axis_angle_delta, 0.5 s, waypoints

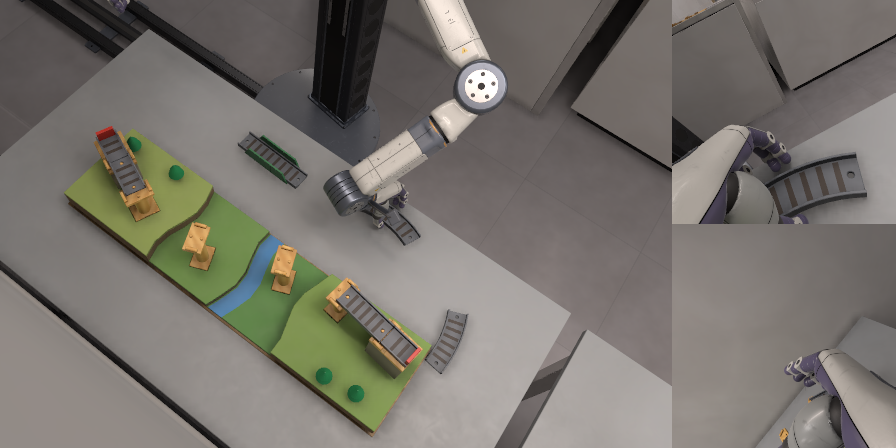R 483 -15 1172, 37 93 -4, 90 -37 -22, 96, tips 15 -12 123, 21 106 124, 4 106 125, -13 107 122, -28 104 102. L 309 521 780, -5 25 -97, 99 12 -3, 55, tips 15 -13 124, 24 -83 125, 6 -82 125, -10 -40 66, -21 -39 59. Base. Camera 889 782 2033, -34 -24 -91, -70 71 8

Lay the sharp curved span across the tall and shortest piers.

right position: 0.0 0.0 0.0
left position: 0.0 0.0 -0.5; rotation: 0.23 -0.96 -0.14 0.1; gripper: 4.5; thumb: 0.0 -1.0 0.0; index: 0.0 1.2 0.0; middle: 0.0 1.1 0.0; ring: 0.0 0.0 0.1; little: 0.0 0.0 0.0
base: 0.0 0.0 0.0
